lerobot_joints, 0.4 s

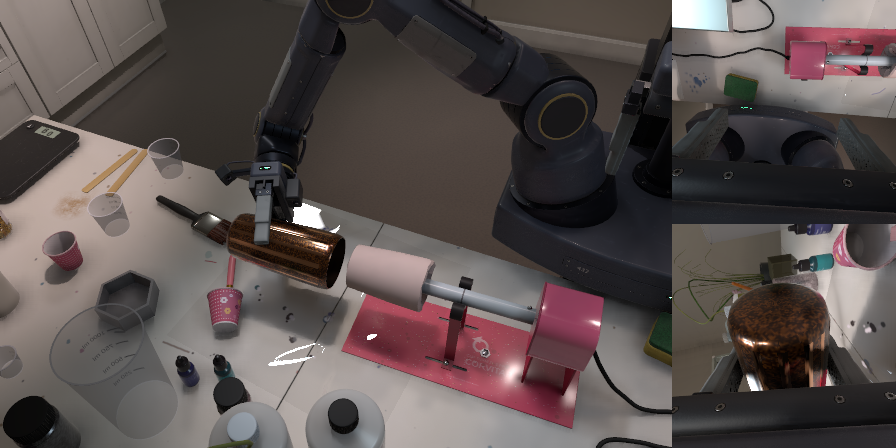R joints 56 37 -23 99 82 87 -60, 382 -511 128, 88 40 -23, -23 -5 -97, 71. L joints -56 21 -2 84 -11 91 56, 305 -47 371, 0 0 -100, 0 -100 0, 110. Torso joints 447. Camera 793 -148 751, -58 -34 -74, -44 89 -7
{"right_j1.pos": 55.9, "right_j2.pos": 36.6, "right_j3.pos": -23.2, "right_j4.pos": 98.7, "right_j5.pos": 82.3, "right_j6.pos": 87.4, "right_j7.pos": -60.5, "right_grip.pos": 65, "left_j1.pos": -56.2, "left_j2.pos": 21.4, "left_j3.pos": -1.8, "left_j4.pos": 84.1, "left_j5.pos": -10.8, "left_j6.pos": 91.1, "left_j7.pos": 55.8, "left_grip.pos": 100, "t1.pos": 446.9}

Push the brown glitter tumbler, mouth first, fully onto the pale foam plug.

{"right_j1.pos": 55.4, "right_j2.pos": 36.1, "right_j3.pos": -23.8, "right_j4.pos": 101.2, "right_j5.pos": 82.7, "right_j6.pos": 86.8, "right_j7.pos": -59.9, "right_grip.pos": 56, "left_j1.pos": -56.2, "left_j2.pos": 21.4, "left_j3.pos": -1.8, "left_j4.pos": 84.0, "left_j5.pos": -10.8, "left_j6.pos": 91.1, "left_j7.pos": 55.8, "left_grip.pos": 100, "t1.pos": 446.8}
